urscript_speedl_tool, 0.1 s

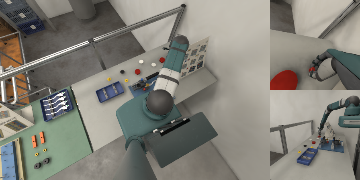R 355 913 757, -6 99 -15, 38 16 91, 9, tips 15 35 125, 24 60 126, 6 59 125. Base. Head -25 68. Camera 934, 0 93 37, 100 0 0

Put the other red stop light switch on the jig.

speedl(in_tool([0.000, 0.000, -0.013, 0.00, 0.00, 0.00]), a=5)
rq_move(255)
set_thumb([0.000, 0.000, 0.000])
set_index([0.000, 0.000, 0.000])
set_middle([0.000, 0.000, 0.000])
set_base([0.000, 0.000, 0.00])
set_head([0.00, 0.00])
